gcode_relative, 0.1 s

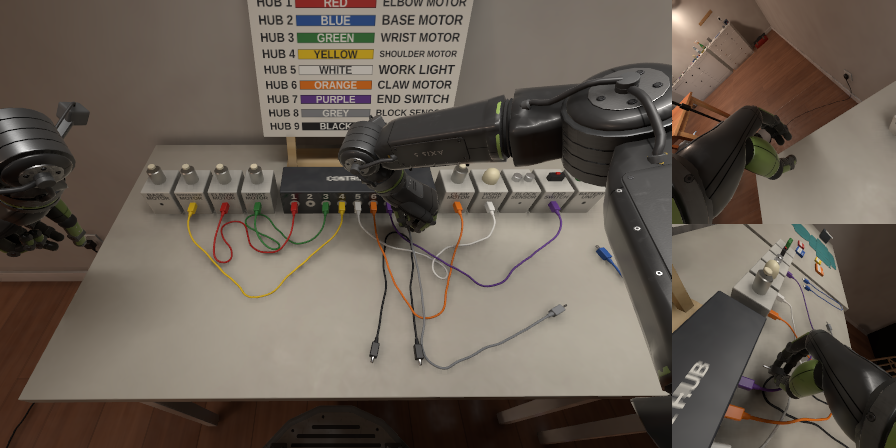R 496 -147 46, 4 0 -100, -12 -99 0, 5, tips 15 36 124, 25 57 125, 5 57 125, -10 43 56, -22 42 51. L 384 428 144, 3 -1 -100, -1 -100 1, 23, tips 15 -28 124, 23 -65 125, 6 -66 125, -10 -40 66, -22 -40 59. Base. Head 0 52. Camera 98 2 551, 62 0 -79, 0 -100 0

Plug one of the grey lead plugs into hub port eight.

T1 G91 G1 X3.1 Y-0.4 Z-0.8 A0.0 B0.0 C0.0 S0.0
T2 G91 G1 X0.0 Y0.0 Z0.0 A0.0 B0.0 C0.0 S22.7
